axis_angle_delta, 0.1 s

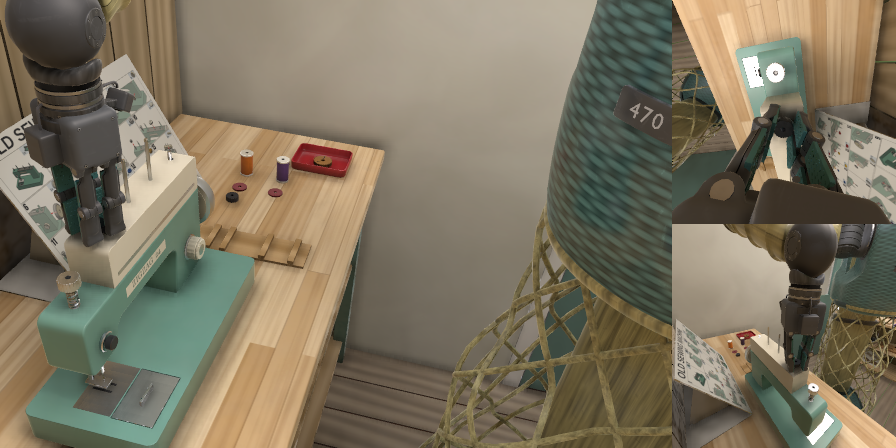R 599 -358 271, 0 0 -100, 41 -91 0, 22. Base. Camera 634 264 694, -41 -70 -58, -89 45 9

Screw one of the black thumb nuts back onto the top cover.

position: -0.1 0.0 -0.3; rotation: 0.00 0.00 -1.00 24.0; gripper: 1.2
base: 0.0 0.0 0.0
